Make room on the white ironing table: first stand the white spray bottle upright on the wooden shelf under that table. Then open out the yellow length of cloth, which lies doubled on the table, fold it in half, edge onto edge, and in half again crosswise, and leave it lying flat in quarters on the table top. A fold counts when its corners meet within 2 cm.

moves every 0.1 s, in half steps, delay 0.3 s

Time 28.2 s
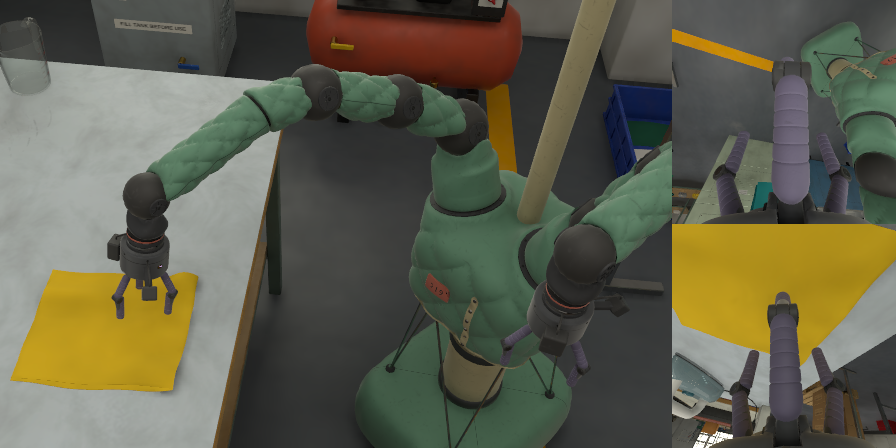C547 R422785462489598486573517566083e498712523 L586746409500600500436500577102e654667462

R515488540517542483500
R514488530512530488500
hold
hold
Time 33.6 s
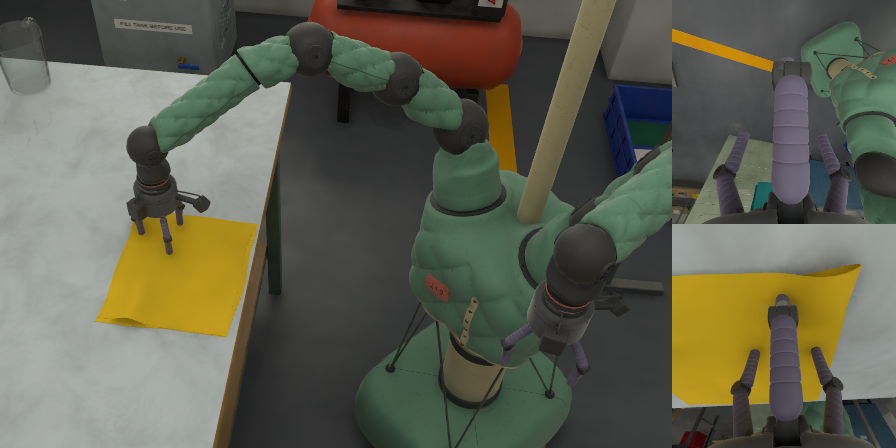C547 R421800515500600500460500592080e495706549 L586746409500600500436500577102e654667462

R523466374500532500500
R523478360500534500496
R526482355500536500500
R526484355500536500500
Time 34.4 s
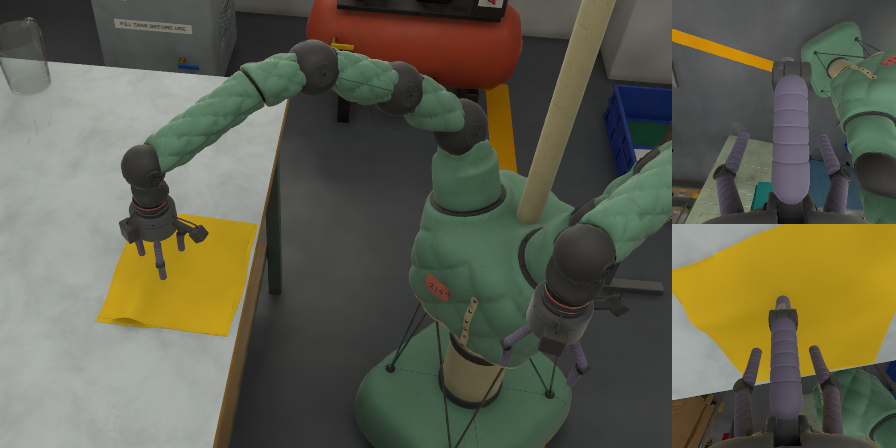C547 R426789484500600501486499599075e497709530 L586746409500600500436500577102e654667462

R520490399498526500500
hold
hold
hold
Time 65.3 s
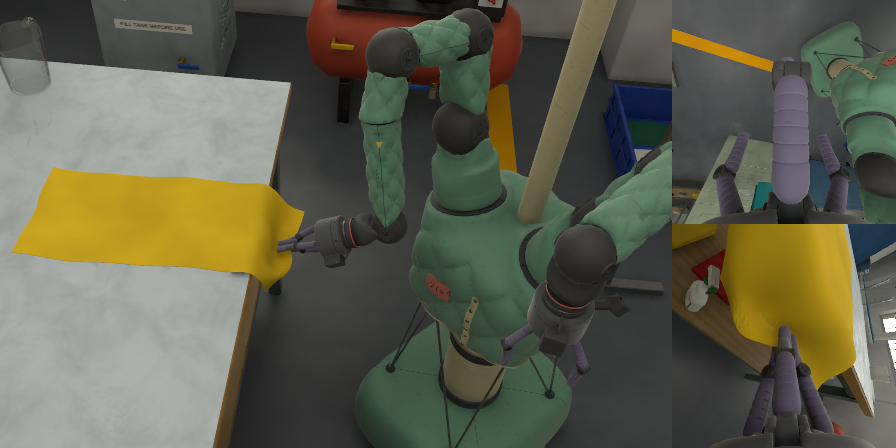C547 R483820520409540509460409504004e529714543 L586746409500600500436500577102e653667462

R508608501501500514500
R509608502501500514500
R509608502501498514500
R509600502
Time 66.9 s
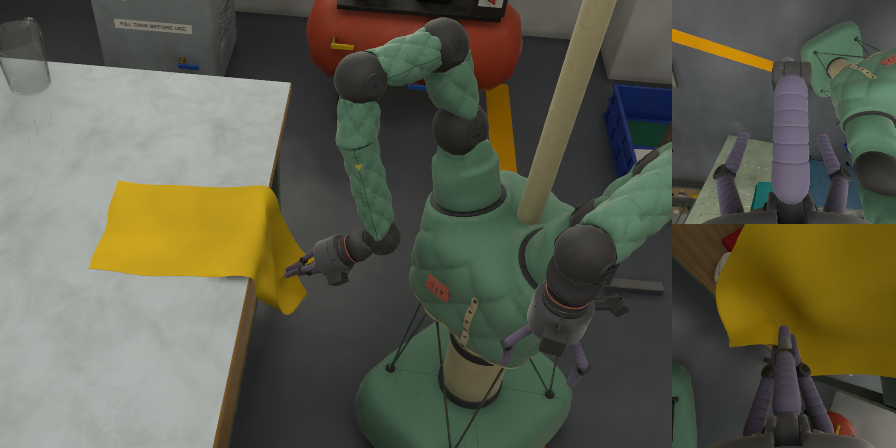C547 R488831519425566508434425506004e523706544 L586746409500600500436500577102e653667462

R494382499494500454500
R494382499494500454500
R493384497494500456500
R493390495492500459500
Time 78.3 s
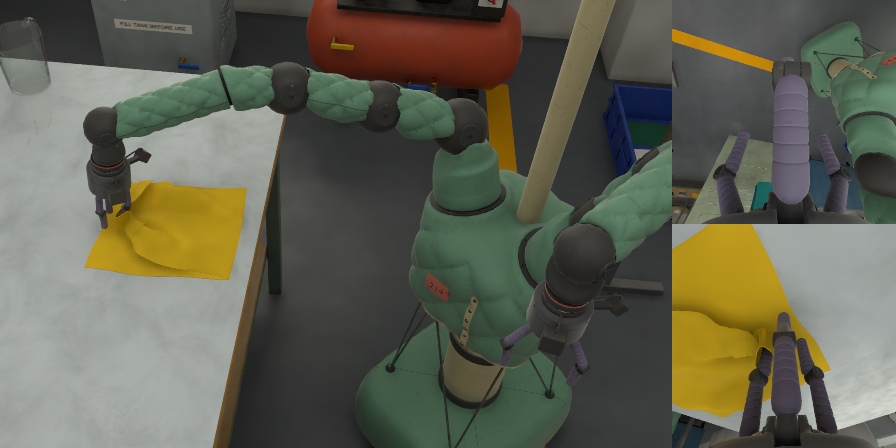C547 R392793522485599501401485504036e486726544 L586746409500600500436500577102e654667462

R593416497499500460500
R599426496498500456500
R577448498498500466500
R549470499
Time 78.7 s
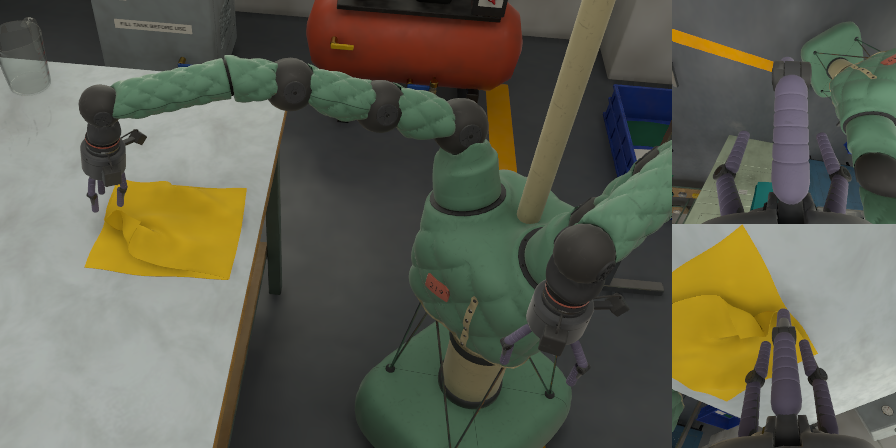C547 R398778522493600500400493504071e487723543 L586746409500600500436500577102e654667462

hold
hold
hold
hold
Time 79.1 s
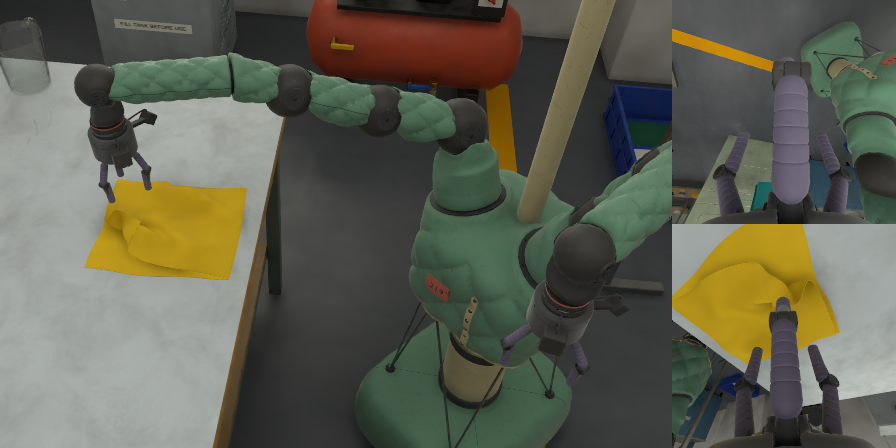C547 R406772522507600500400507504072e486725541 L586746409500600500436500577102e654667462

hold
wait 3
R514498501500510500500
R524500500502522500500
R536502499502534500504
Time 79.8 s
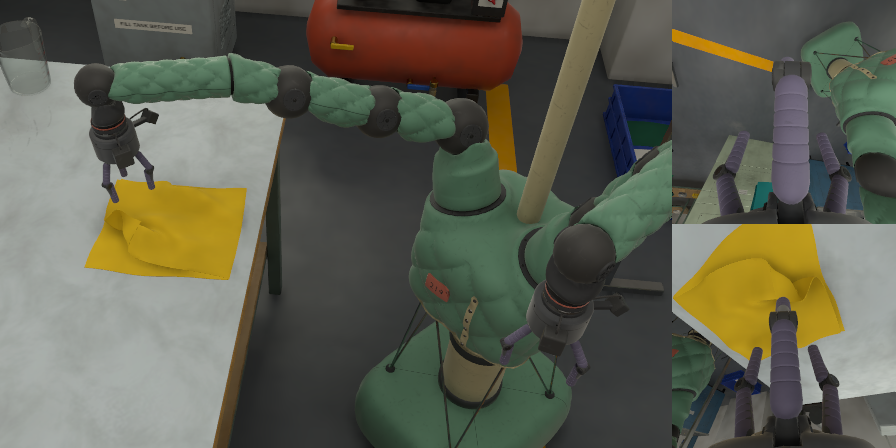C547 R407772522508600500400508504072e486725541 L586746409500600500436500577102e654667462

R544502498502542502500
R546504498502548502506
R548504497502550502500
R548504497502552502500
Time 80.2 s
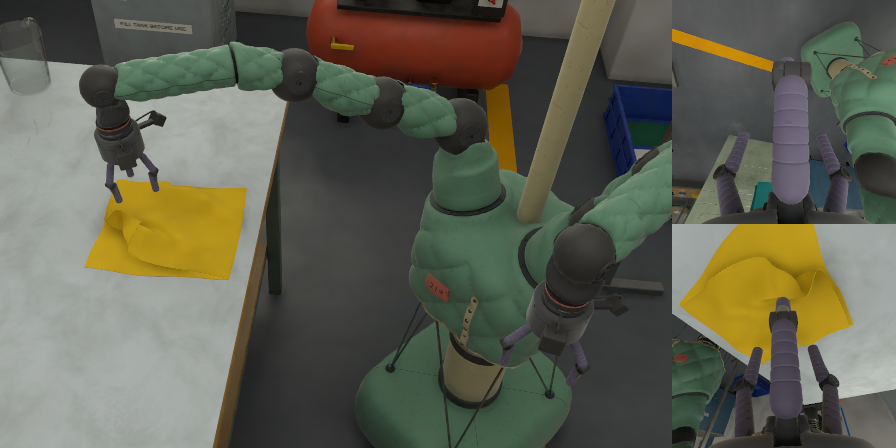C547 R412773522508600499403508522076e490714546 L586746409500600500436500577102e654667462

R550504497500552502500
R548504497500552502504
R549504499500552500500
R549504499502552500500
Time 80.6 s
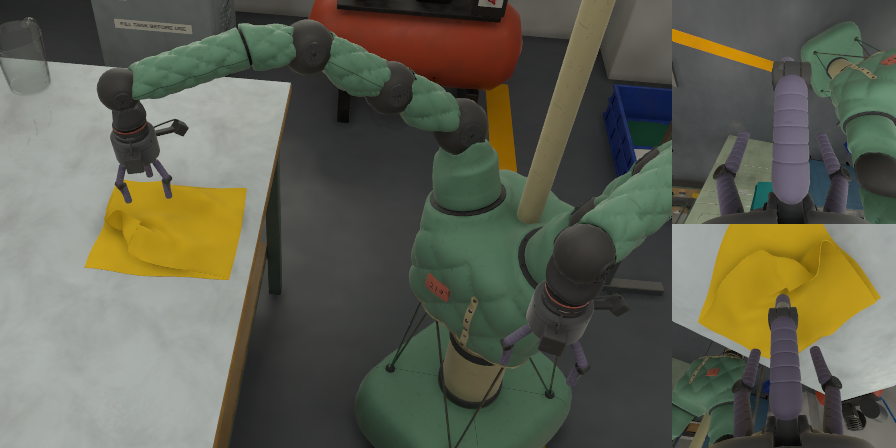C547 R419774521506600499412506548080e496703551 L586746409500600500436500577102e654667462

R549504499502552500500
R548504497502552502504
R548504497502552502500
R548504497502552502500
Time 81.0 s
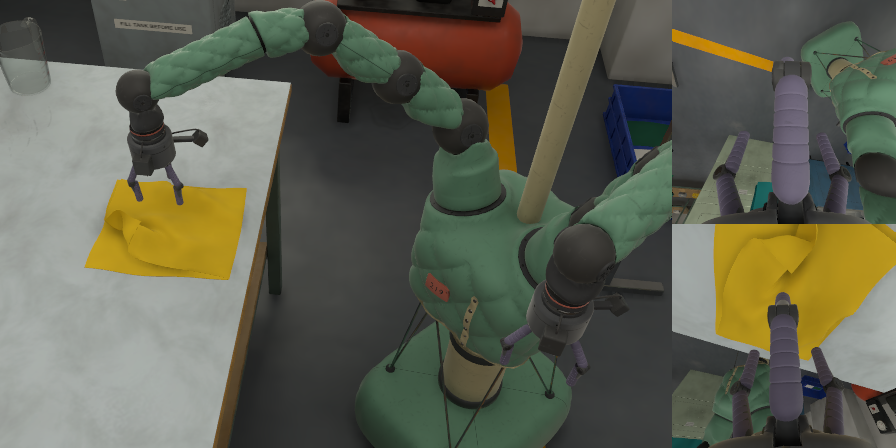C547 R426775521506600498429506570084e501696554 L586746409500600500436500577102e654667462

R548506497502550500500
R548504497502550500504
R548506497502552500500
R548504497502552502500
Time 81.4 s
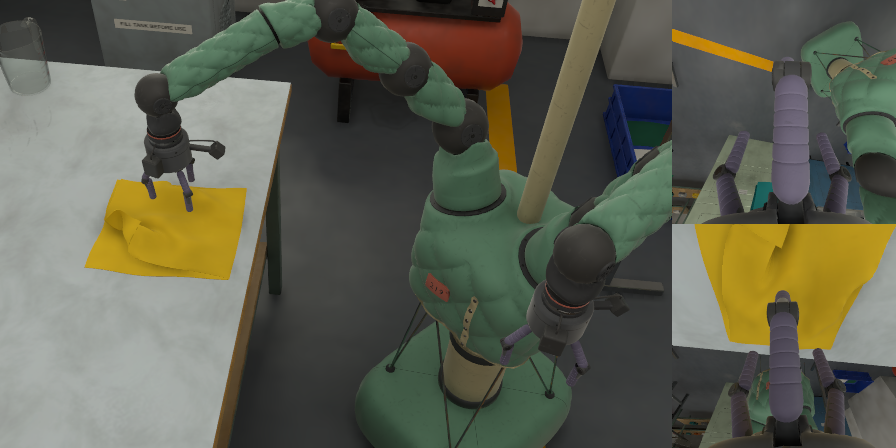C547 R433777520504600498451504587088e506691557 L586746409500600500436500577102e654667462

R548504497502552502500
R549504499502552502504
R547504500502552502500
R547504500502552502500
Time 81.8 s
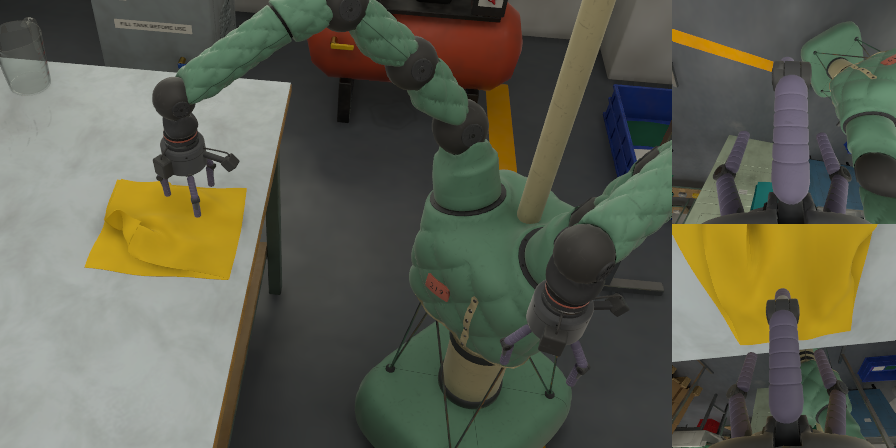C547 R439778520503600498474503597090e511686559 L586746409500600500436500577102e654667462

R546506498502552500500
R546504498502552502504
R548506497502552500500
R549506499502550502500
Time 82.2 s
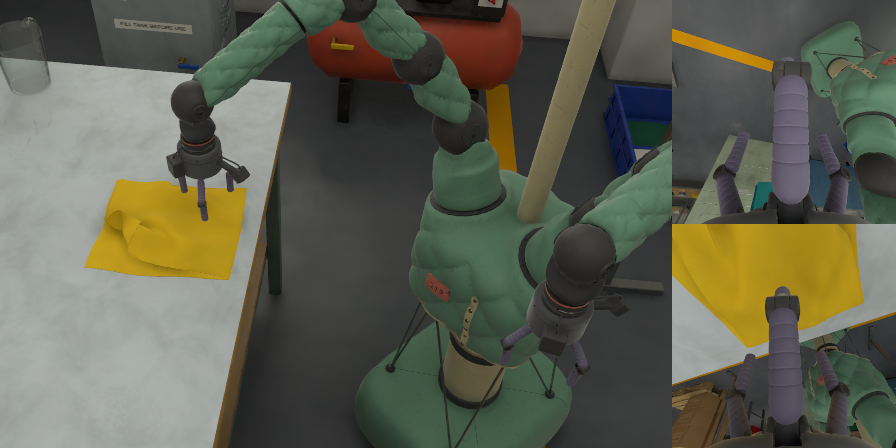C547 R447779520502600498506501600096e516683560 L586746409500600500436500577102e654667462

R548504497502550502500
R548504497502552502504e530492507
R548504497502552502500
R543504500502546500500
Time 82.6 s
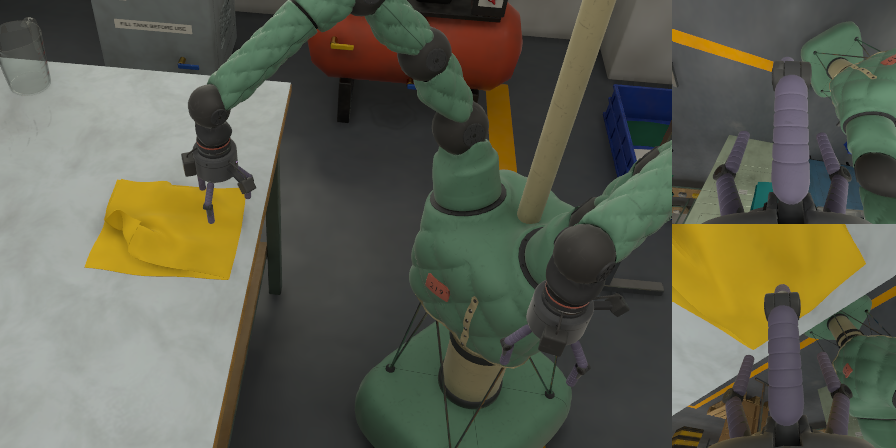C547 R454780519501600499530500596098e520680562 L586746409500600500436500577102e654667462

R529502501500532500500
hold
hold
R504498499
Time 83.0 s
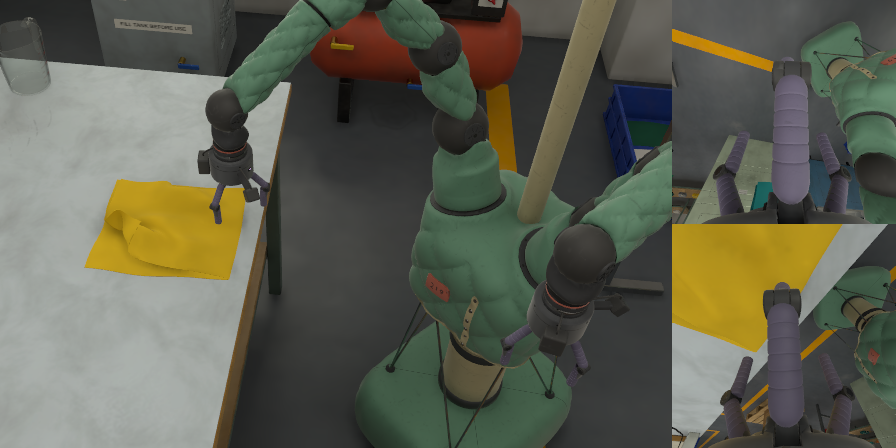C547 R460781519500600500553499585102e524679563 L586746409500600500436500577102e654667462

hold
hold
R496536503499500496500
R491574506501500494500
R487604506501500492500
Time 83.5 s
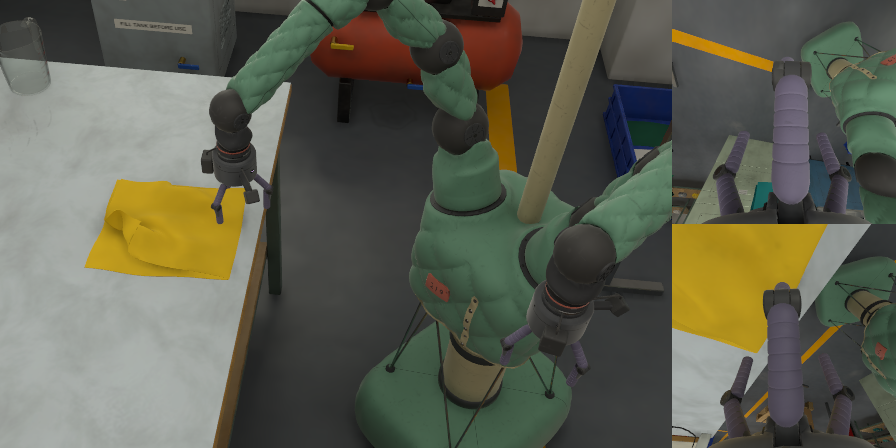C547 R461781519500600500555500583102e524679563 L586746409500600500436500577102e654667462

R487608506501500492500
R493586505
R497562505
R498532502
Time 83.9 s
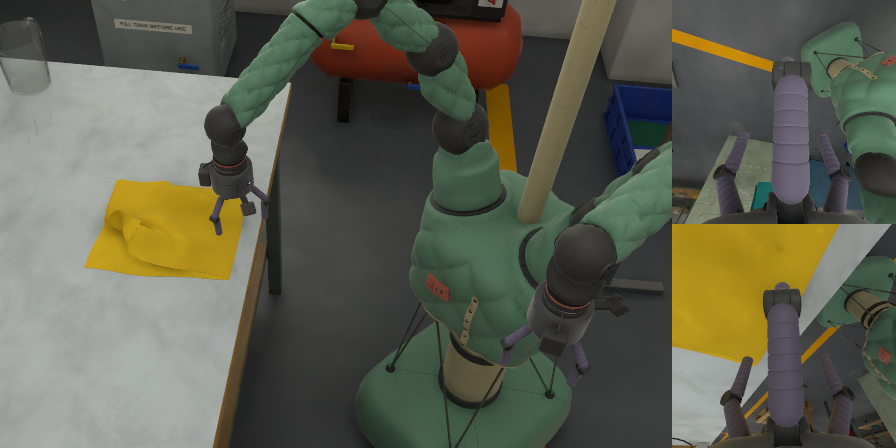C547 R459795519504600500555497584102e517685560 L586746409500600500436500577102e654667462

R500516502498496500500
R492506503500484500500
R481504506500468500500
R471504507502456500500
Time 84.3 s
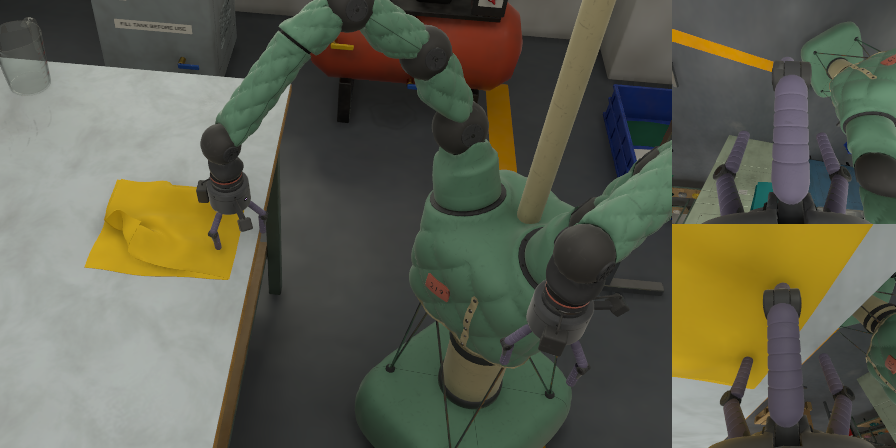C547 R458802520505600500554498584102e513688559 L586746409500600500436500577102e654667462

R467504506500450498500
R465504509500448498500
R465504508500448498500
R465502508500448500500
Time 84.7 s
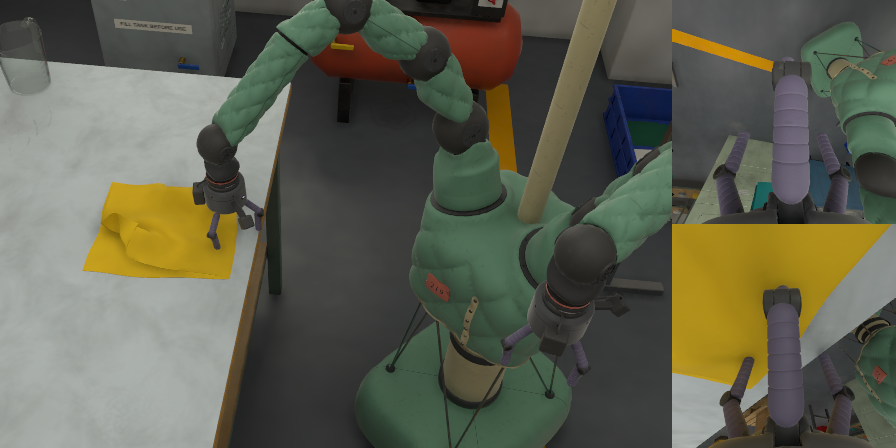C547 R454802521505600501538497592102e511690558 L586746409500600500436500577102e653667462

R467502506502448500500
R465502507502446500500
R465502508502446500500
R463502509502446500500
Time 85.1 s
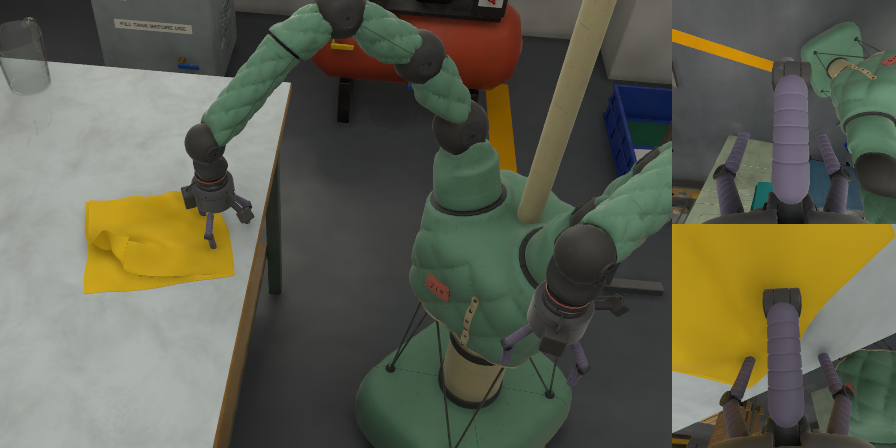C547 R449802521505600502511498599101e508692558 L586746409500600500436500577102e654667462

R465502508502448500500
R465502508502448500500
R467504508502448500500
R469504508502446500500
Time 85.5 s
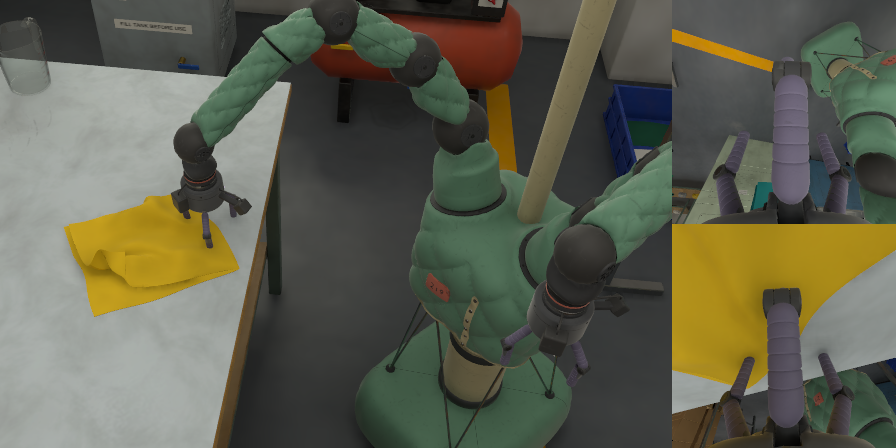C547 R443802522504600503483498599101e505695557 L586746409500600500436500577102e654667462

R471504507502446500500
R473504507502446500500
R473504509502448502500
R475504509504448501500
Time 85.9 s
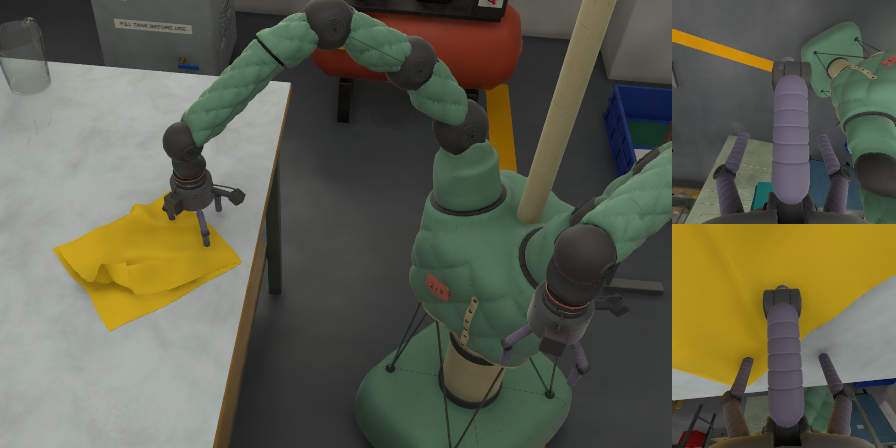C547 R437802523503600503453498588102e503697556 L586746409500600500436500577102e654667462

R479504508504448501500
R481504506504446501500
R483504505502446502500
R485504505502446502500
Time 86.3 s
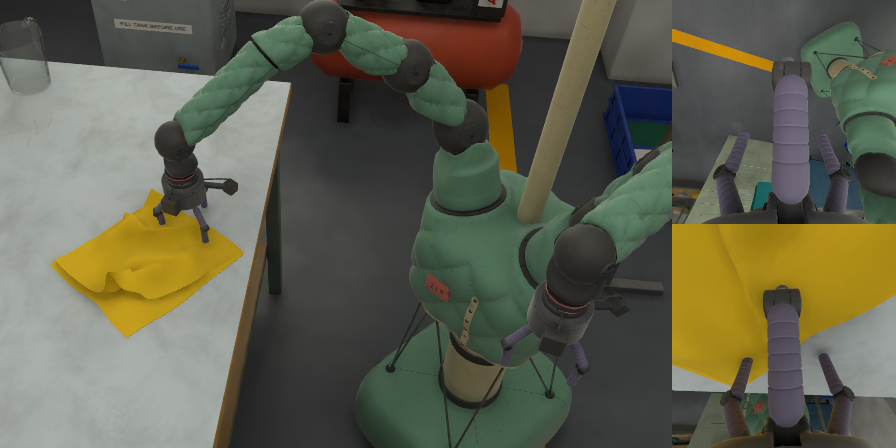C547 R433802524502600504434498575102e501699555 L586746409500600500436500577102e654667462

R487504505502446502500
R489504504502446502500
R491504504502446502500
R492504503502446502500
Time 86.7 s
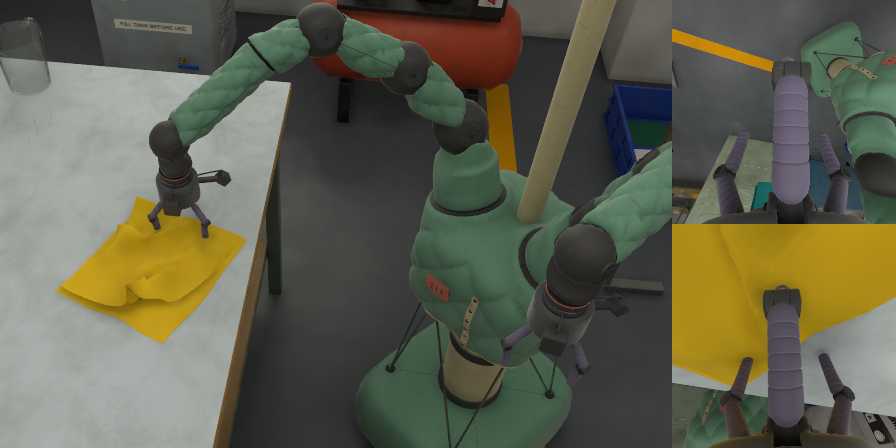C547 R430802524501600504416498553102e500700555 L586746409500600500436500577102e654667462

R494504503503446504500
R496504503503446504500
R498504500502446502500
R500504500502446502500
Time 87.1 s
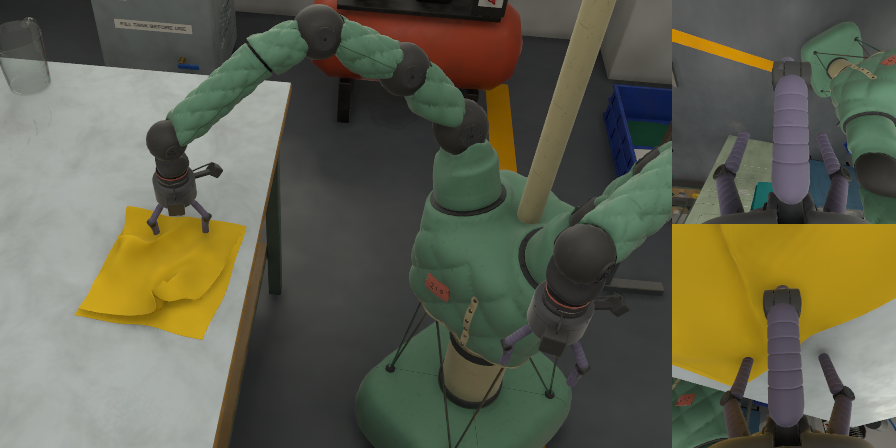C547 R429802524499600504404498528102e499701555 L586746409500600500436500577102e654667462

R502504500502446502500
R504502499500446502500
R506502499500446502500
R508502499500446502500
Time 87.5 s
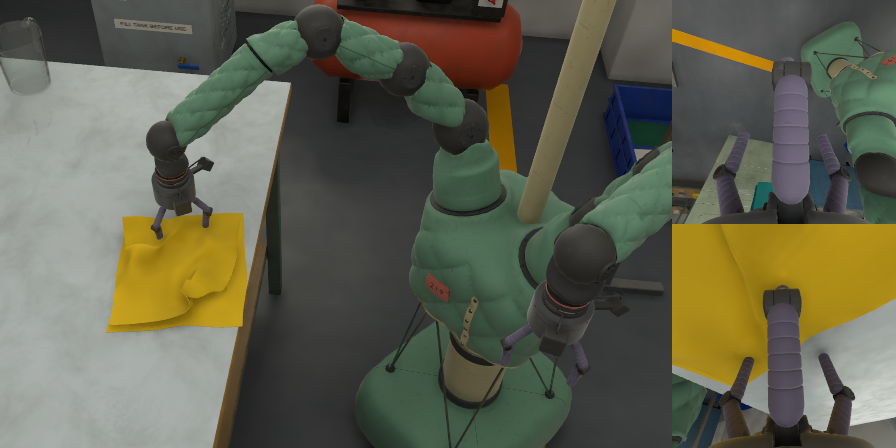C547 R428802524498600504400498497102e499701554 L586746409500600500436500577102e654667462

R508502499500446502500
R508502497500446502500
R508502497500446502500
R508502497500446502500
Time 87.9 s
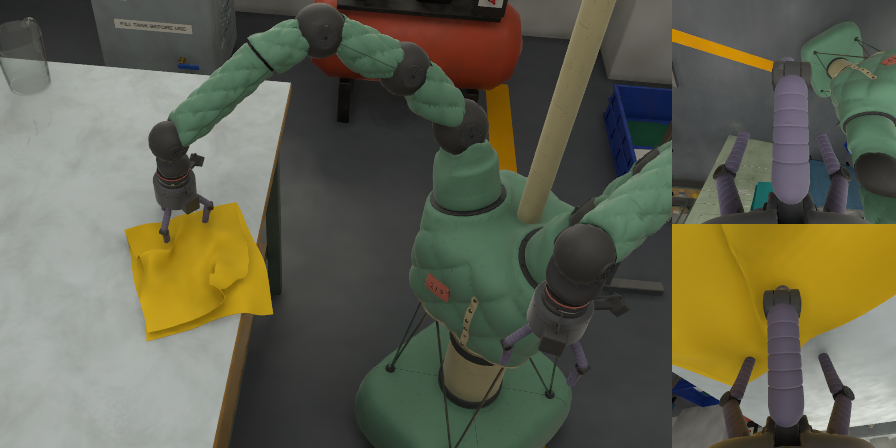C547 R429802523497600503404498473101e500700555 L586746409500600500436500577102e654667462

R509502496500446502500
R510502498500446500500
R510502498500446500500
R510502498500446500500
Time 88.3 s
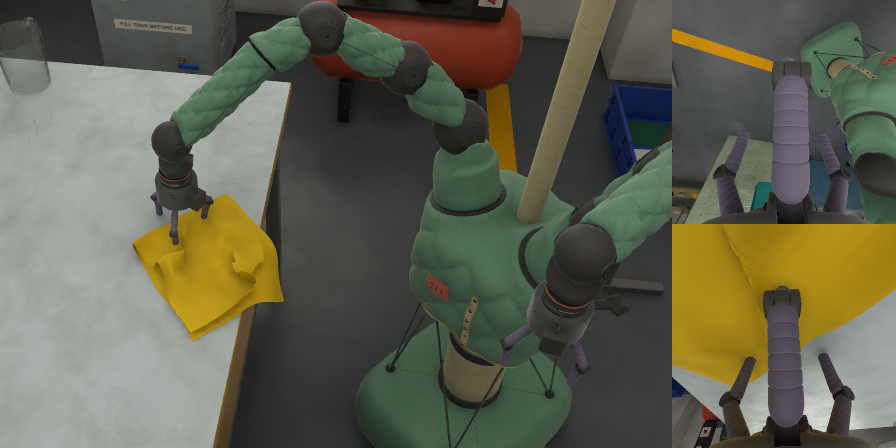C547 R429802523495600502417497444101e501699555 L586746409500600500436500577102e654667462

R514502497500446502500
R526502497500454502500
R542502494500464500500
R564502494
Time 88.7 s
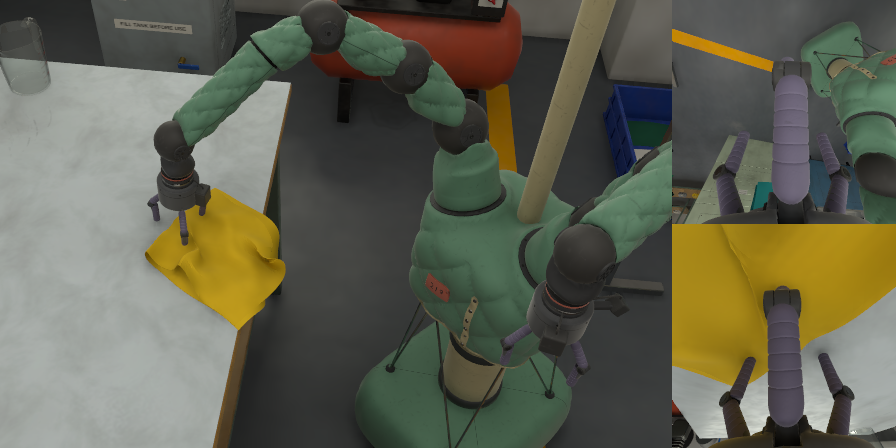C547 R430802522495600501435497424101e501698556 L586746409500600500436500577102e654667462

R582502493500490500500
R596502492500498500500
R602502491500502500500
R606502493500506500500
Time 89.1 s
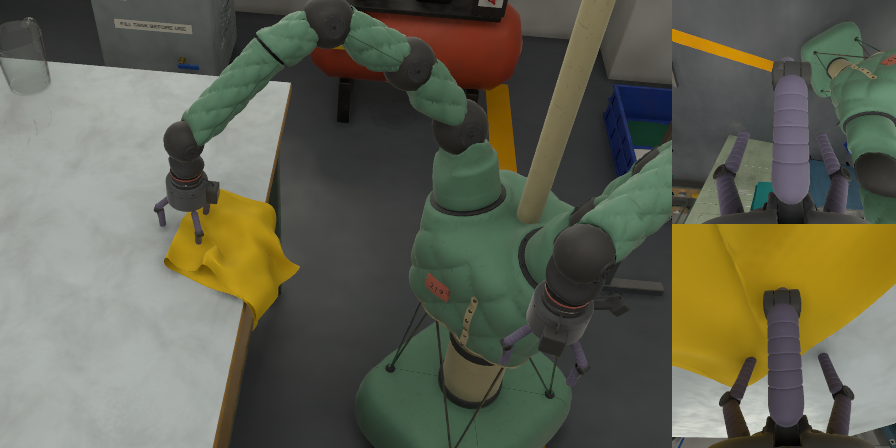C547 R438802521494600500444497417101e505694557 L586746409500600500436500577102e654667462

R602502493500506500500
R579502496
hold
hold
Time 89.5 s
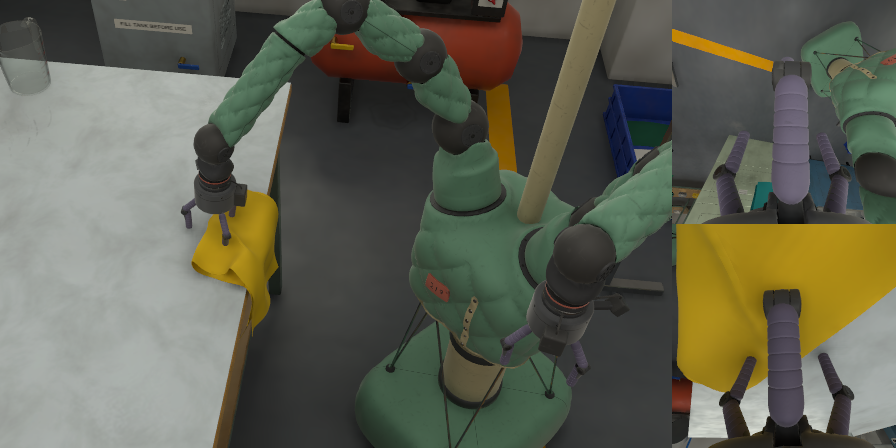C547 R452802520494600500442497419101e513688559 L586746409500600500436500577102e654667462

hold
hold
hold
hold
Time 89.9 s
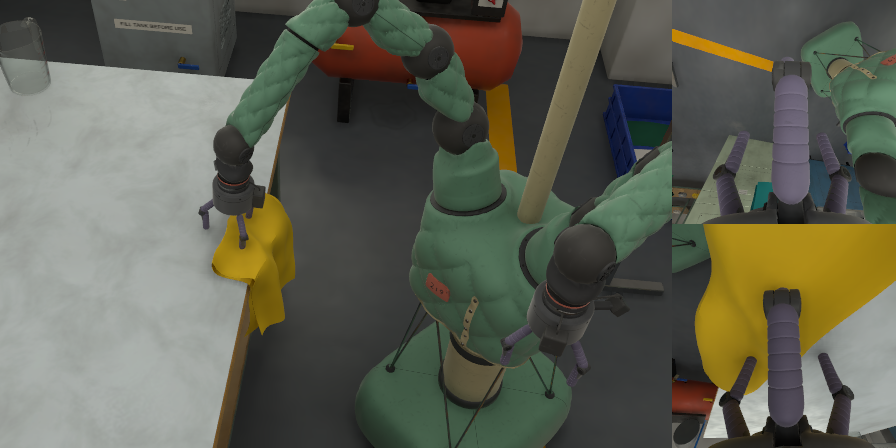C547 R457802520494600500442497419101e515686560 L586746409500600500436500577102e654667462

R506502501
hold
hold
hold
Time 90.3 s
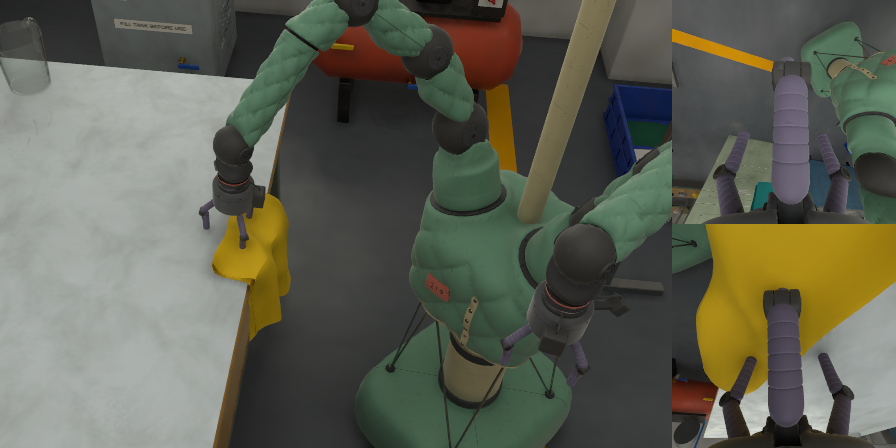C547 R457802520494600500442497419101e515686560 L586746409500600500436500577102e654667462

hold
hold
hold
hold
